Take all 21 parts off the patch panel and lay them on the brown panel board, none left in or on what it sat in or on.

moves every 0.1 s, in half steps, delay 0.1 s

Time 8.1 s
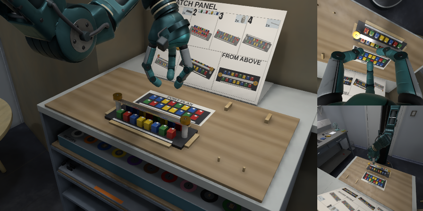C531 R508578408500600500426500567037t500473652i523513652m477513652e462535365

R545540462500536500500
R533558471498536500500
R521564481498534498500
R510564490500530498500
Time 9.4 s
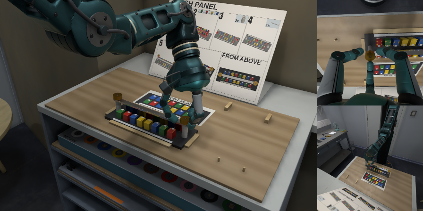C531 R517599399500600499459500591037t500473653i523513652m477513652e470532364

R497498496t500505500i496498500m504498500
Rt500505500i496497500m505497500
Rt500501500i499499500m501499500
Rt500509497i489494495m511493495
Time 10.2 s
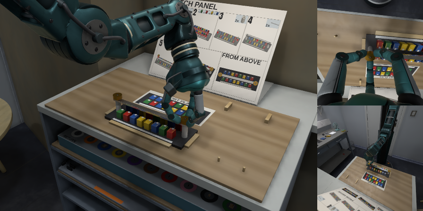C531 R517599399500600499442500581020t500482651i516509651m483510651e468534362

R498498498502404500500
R500498498500404500500t500514493i483490490m518489489
R500498500500406500500t500516492i481489489m520488488
R500498500502406500500t500517491i480488487m522487486
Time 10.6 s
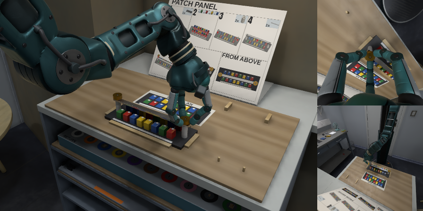C531 R517599398499600499403499524020t500482651i515509651m483510651e461542352

R500498500502404500500
R500498498502404500500i480489488m521487487
R500498498502412500500
R500498500502446500500
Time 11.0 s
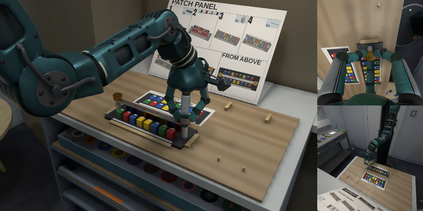C531 R517599398500600499411499455020t500482651i515509651m484510651e457547343

R500498500500480500500
R500498500500496500500t500514493i483490490m518489489
Rt500511495i487492493m514491492
Rt500508496i490494495m511493494
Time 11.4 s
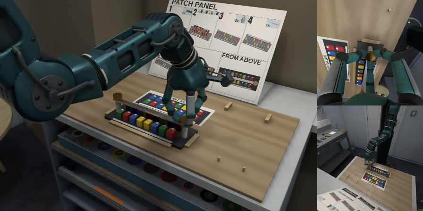C531 R517599399500600499419500441020t500482651i515509651m483510651e457547341

R500496500500504500500t500503499i496498499m504498499
R500496500500512500500t500499500i500500499m499500500
R500494500500548500500i501500500
R498494498500586500500t500499499i501501499m499500499
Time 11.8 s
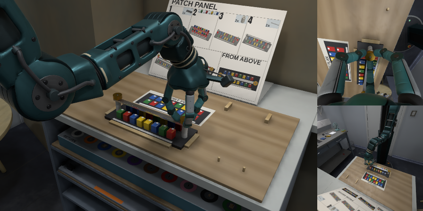C531 R517599398500600499415500448024t500480652i517510651m482511652e457547342

R498496500500606500500t500498499i502501499m499501499
R498498500500608500500t500496500i504502500m496502500
R500500502500608500500t500494501i505503501m496502501
R500500502498608500500m496502501
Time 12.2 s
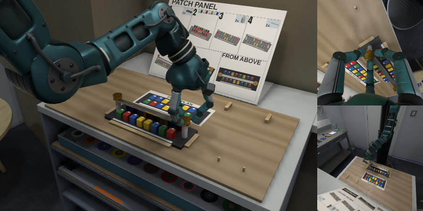C531 R517598398500600500402500522030t500477651i519511651m480512652e459544349

R500500500498608500500i503502501
R500500500498608500500
R500500500498608500500
R500498500498602500500
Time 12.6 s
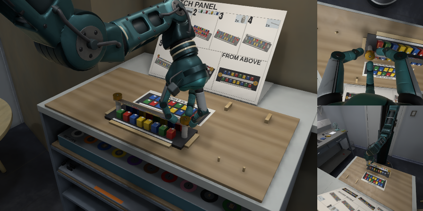C531 R517598399500600500448500586037t500473652i523513652m477513652e466536360

R502498498500564500500
R502498500500522500500
R500500500
hold
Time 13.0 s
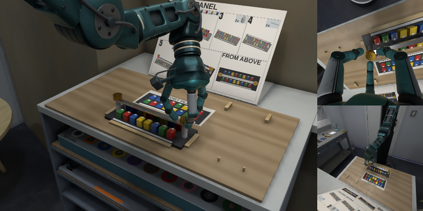C531 R517598398500600499485501599037t500473652i523513652m477513652e473529366

Rt500502500i498499500m502499500
R498504500t500504500i497498500m504498500
R498508500t500504500
Rt500504500i497498500m504498500
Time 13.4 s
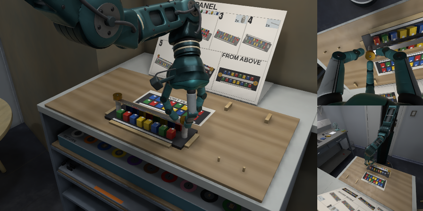C531 R517598398500600499484501599032t500476652i521512652m479512652e473529366

Rt500504500i497498500m504498500
Rt500504500i497498500
R500500500500494500500t500503499i496498499m505497498
R500500500500456502500t500509496i488493494m514492493
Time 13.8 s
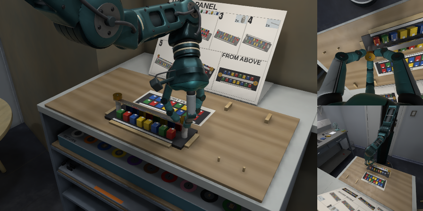C531 R517599398500600500484501599024t500480652i518510652m482510653e473529366

R498500500500414502500t500509495i488493493m514492492
R498500500500394500500t500510495i488493493
R498500500500390498500t500511495i487492493m515491492
R498498500502390498500t500514493i483490490m519489488
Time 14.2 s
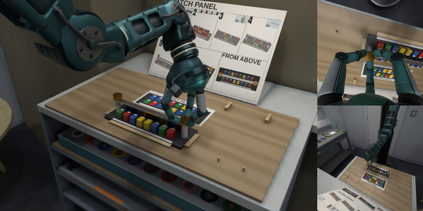C531 R517599398499600499429500571021t500481651i516509651m484509652e466536360

R498498500502390500500t500517491i479488487m523486485
R498500500500390500500t500518490i478487486m524486484
R498500500500390500500
R498498500502390500500m524485484
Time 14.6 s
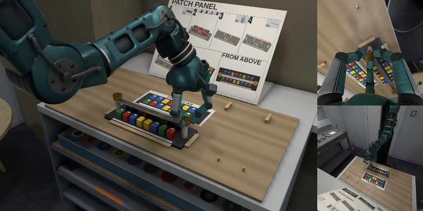C531 R517599398500600498400500497019t500482651i515509651m484509651e459544349

R498498500502398502500t500519490i478487485m525485483
R498498500502436500500i477487485m526485483
R498498500504476499500
Rt500516491i480488487m523486485
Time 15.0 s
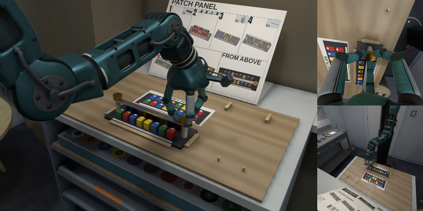C531 R517599398501600499419500442019t500482651i515509651m484509651e457547342

Rt500513494i484490491m519488489
Rt500509496i489493494m513492493
R498496500500502500500t500503499i496498498m505497498
R498496500500512500500t500500499i500500499m499500500
R496496501498548502500t500499500i501500500
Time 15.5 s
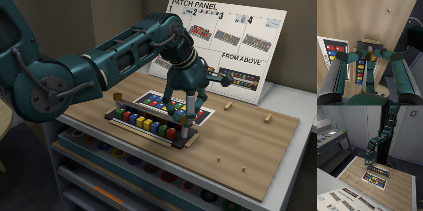C531 R517599398500600500419500442021t500481651i516509651m483510652e456547341

R496494501498584502500t500499499i501500499m499501499
R498494500500602500500t500499500i501501500m498501500
R500498500500606498500t500498499i503502500m497502500
R500500500500608498500t500498499
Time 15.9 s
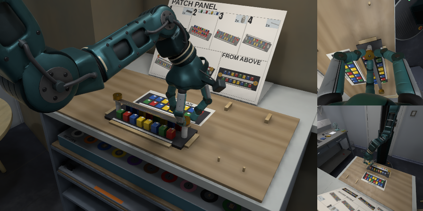C531 R516598398499600500400499490026t500478651i517510651m482510651e458546346

R500500502500608498500m498501500
R502498502498606500500t500498501i502501501m497502501
R502498502498606500500t500498501i503502501
R500500502500606500500t500498501
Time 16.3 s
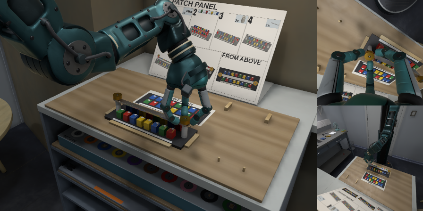C531 R517598398500600500424500565031t500476651i520512651m479512652e464539357

R500500500500598500500t500498501
R502498498498562500500i502501501m499501500
hold
R500500500500504502500
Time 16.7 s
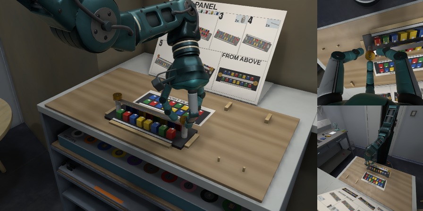C531 R517598398501600499479501598036t500473652i523513652m477513653e472530365

hold
hold
R498502500t500503500i497498500m503499500
R498506502t500505500i495497500m504497500
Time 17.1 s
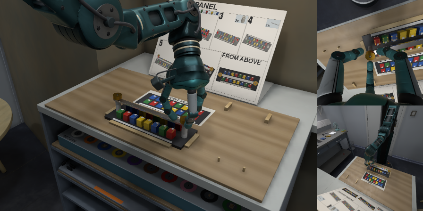C531 R517598398500600499481501598038t500473652i524514653m476514653e473529366

hold
Rt500505500i495497500m505497500
R500500498t500503499i495497498m505497498
R500500498500492500500t500513494i483490491m517490491
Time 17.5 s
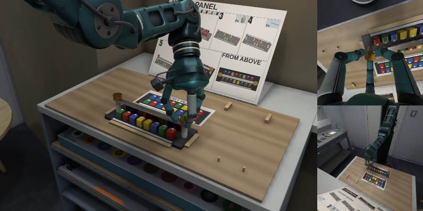C531 R517599399500600499481501598026t500479652i518510653m481511653e473529366

R500500500500456500500t500514493i482490489m518489489
R500500500500416500500t500513494m519489490
R498498500502396500500i484491491m517490491
R498498498502392500500t500516492i481489488m520488488
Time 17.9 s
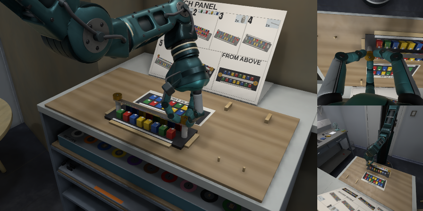C531 R517599399499600500443500582020t500481651i515509651m483510651e468534362

R500498498500390500500t500518491i478487486m523487486
R500498500500392498500t500520489i477486484m525485483
R500498500502394500500t500519490i477487485m524486484
R500498500502392500500
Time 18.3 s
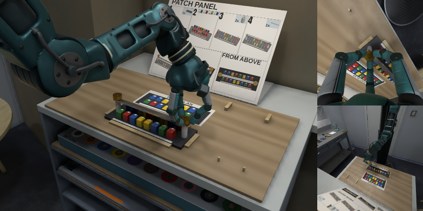C531 R517599399500600499401500515020t500481651i515508651m484509651e460543351

R500498500502392500500
R500498500502400500500
R500498500502438498500
R500498500500476498500i478487485m523486485
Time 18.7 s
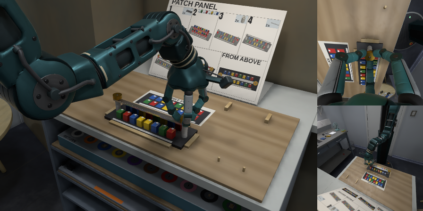C531 R517599399500600500417500445020t500481651i514508651m484509651e457547342

R498498500500496500500t500516492i481489488m520488488
Rt500513494i486491492m515490491
Rt500510496i489493494m512493494
R498498500500502500500t500503499i496498498m504497498
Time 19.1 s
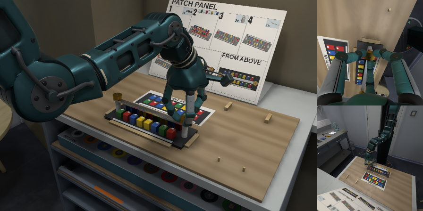C531 R517599399500600500419500441020t500481651i515509651m484509651e457547341

R498496500500512500500t500500499i500500499m500500499
R498496498500548502500t500499500i501500500m499500500
R498494498498586502500t500499500i501500500m499501500
R500496500498604500500t500499500i501501500m498501500
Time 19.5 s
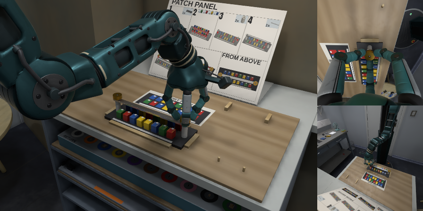C531 R517598398499600500407499462024t500478652i516510651m482510652e456547342

R500498502500608498500t500497499i505503500m496502500
R500498502500608498500t500495500i506504500m496503500
R500498500498608500500m496502501
R500500500498606500500i503502501
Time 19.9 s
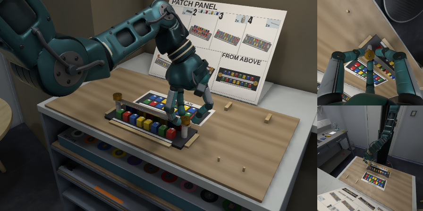C531 R517598399500600501408500540034t500474652i521512651m479512652e460543351

R500500500498606500500
R500500500498606500500
R502498500498600500500
R502498498498564500500
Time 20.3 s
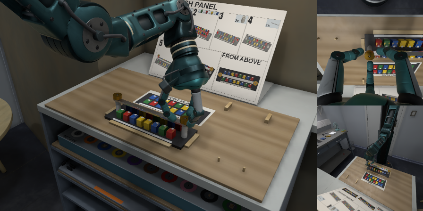C531 R516598399500600500464500593037t500473652i524514652m477513653e469534362

hold
hold
hold
R498504502t500504500i496498500m504497500
